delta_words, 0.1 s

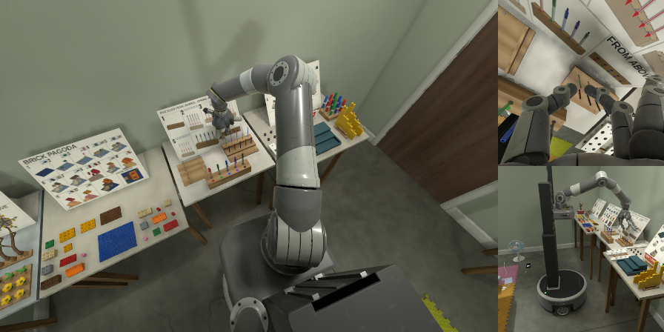R -135 799 707, -3 99 10, 47 -8 88, 12, tips 0 -19 176, 30 118 163, 0 16 178, -30 124 158. Base. Head -20 58. Camera 1720, 0 85 53, 100 0 0

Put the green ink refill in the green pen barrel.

R right 1 down 3 open 1t500500500i500504497m500501500r500502499 B500500500
